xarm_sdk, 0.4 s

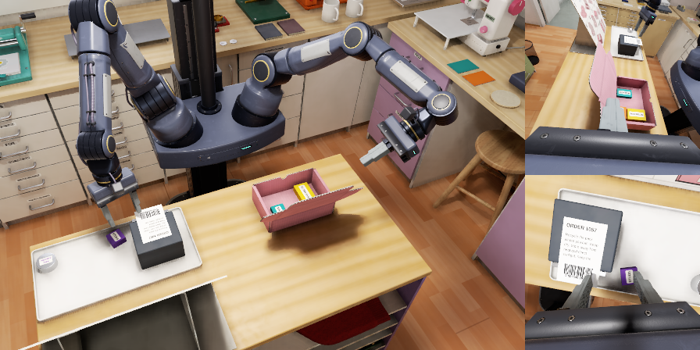R 397 -378 109, 20 6 -98, 26 -97 -1, 66. L 579 230 252, -8 -82 -57, -100 3 8, 0. Base. Camera 1211 -355 1051, -62 29 -73, 40 92 2
right.set_servo_cartesian([397.4, -378.0, 109.1, -179.7, -12.2, 15.0])
right.set_gripper_position(508)
left.set_servo_cartesian([579.0, 229.7, 251.8, 171.6, -54.8, -85.1])
left.set_gripper_position(0)
base.move(0.0, 0.0, 0.0)

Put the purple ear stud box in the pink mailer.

right.set_servo_cartesian([394.4, -419.8, 108.1, -180.4, -12.1, 17.0])
left.set_servo_cartesian([579.2, 229.5, 251.8, 171.7, -54.7, -85.1])
